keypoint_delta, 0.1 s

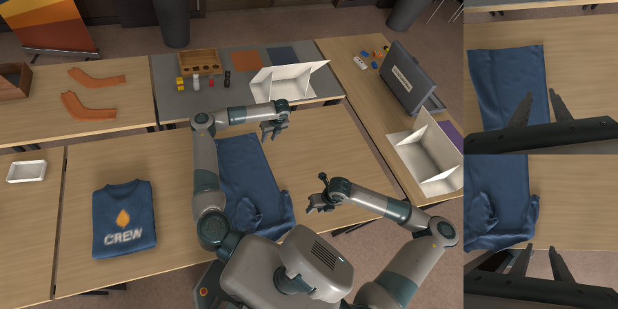R 448 1064 336, 0 100 0, 99 0 12, 44. L 263 1054 704, -2 100 6, 95 0 32, 44. Base. Camera 1253, 6 86 50, 100 -7 0

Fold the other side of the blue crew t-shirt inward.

R459514526500500494498501508 L473506541499498510502500501 B500500500
